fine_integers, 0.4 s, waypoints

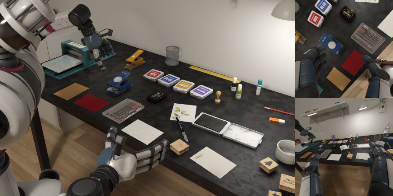R 561 -231 273, 50 86 -7, 86 -51 -10, 126, tips 0 -75 145, 23 74 147, 0 74 147, -23 74 147. L 464 441 211, 38 10 -92, -18 -97 -18, 96, tips 0 60 146, 23 -53 147, 0 -53 147, -23 -53 147. Camera 522 -868 795, 9 85 -52, 99 -10 0
56067,-23064,27279,-16736,-8507,-14684,12610,0,-7529,14510,2303,7361,14675,0,7361,14675,-2303,7361,14675,46355,44111,21111,-29221,3231,-5673,9551,0,5977,14566,2303,-5344,14688,0,-5344,14688,-2303,-5344,14688

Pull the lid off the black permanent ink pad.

56061,-23081,27292,-16727,-8509,-14685,12610,0,-7528,14510,2303,7360,14675,0,7360,14675,-2303,7360,14675,53952,43898,18702,-29634,-1218,-4977,8319,0,5085,14671,2303,-4579,14689,0,-4578,14689,-2303,-4578,14689
